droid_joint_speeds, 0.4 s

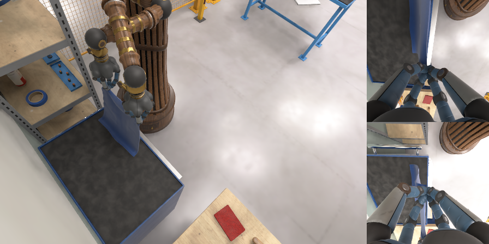R joints -69 85 82 109 -88 -99 -131, 626 -67 1236, 0 0 -100, -2 100 0, 2, tips 0 -15 176, 5 -4 181, -2 6 180, -12 -1 177. L joints -42 114 121 77 -122 -69 -17, 799 108 1237, 0 0 -100, -100 -10 0, 1, tips 0 8 181, 11 1 176, -2 -13 176, -7 -3 183. Torso joints 508. Camera 1326 240 2147, -49 7 -87, -3 99 10

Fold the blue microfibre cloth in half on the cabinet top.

[-0.01, 0.00, 0.00, 0.01, 0.00, 0.00, 0.00, 1.00, 0.000, 0.000, 0.000, 0.000, 0.000, 0.000, 0.000, 0.000, 0.000, 0.000, 0.000, 0.000, 0.00, 0.01, 0.01, 0.01, -0.01, 0.01, 0.00, 1.00, 0.000, 0.000, 0.000, 0.000, 0.000, 0.000, 0.000, 0.000, 0.000, 0.000, 0.000, 0.000, 0.091]
